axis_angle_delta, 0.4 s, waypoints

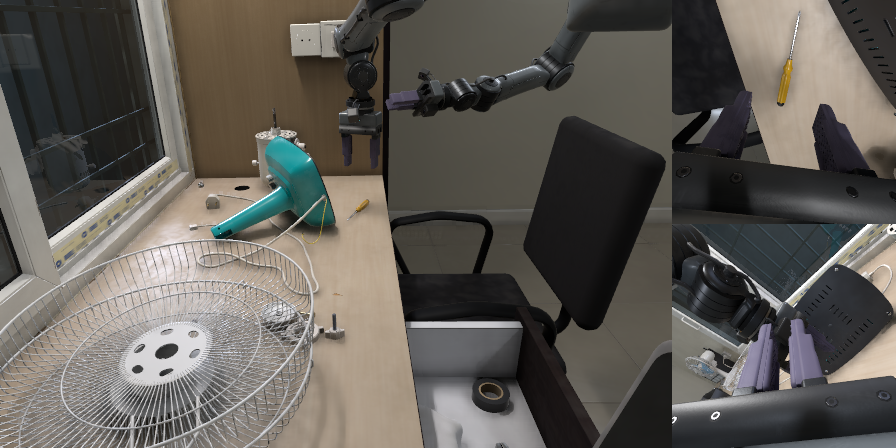R 472 89 261, 59 81 0, 62 -45 -65, 16. L 498 219 133, 0 0 -100, 99 13 0, 60. Base. Camera -49 1216 461, 49 -78 -40, -85 -52 -3

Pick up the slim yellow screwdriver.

right position: 0.0 0.0 0.0
left position: 0.4 0.4 -12.1; rotation: 0.30 -0.94 0.14 0.1; gripper: 2.8
